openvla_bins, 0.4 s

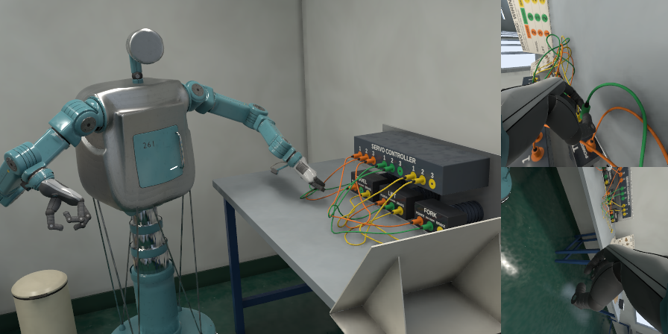R -465 165 1285, 12 96 -27, 95 -3 32, 12, tips 17 28 107, 18 66 108, 6 44 74. L 270 81 1891, 68 55 48, -33 -35 87, 4, tips 18 -33 106, 18 -59 108, 7 -45 62. Base. Camera 653, -7 -96 -26

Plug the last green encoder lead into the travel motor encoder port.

128 128 128 128 128 128 32 128 128 128 128 128 128 128 128 128 170 139 123 128 128 128 1 129 126 126 128 130 126 128 128 128 128 128 128
